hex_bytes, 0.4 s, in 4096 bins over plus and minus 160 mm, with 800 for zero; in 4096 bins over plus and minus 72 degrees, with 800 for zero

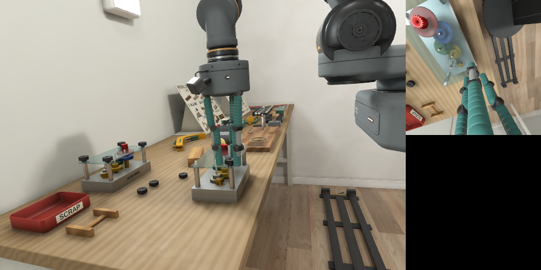R 45 161 557, 0 100 0, 100 0 4, 32. Base. Camera 1062, -2 19 98, 100 8 0

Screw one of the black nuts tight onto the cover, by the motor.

8007FD7FD7F6802261C0E800800800
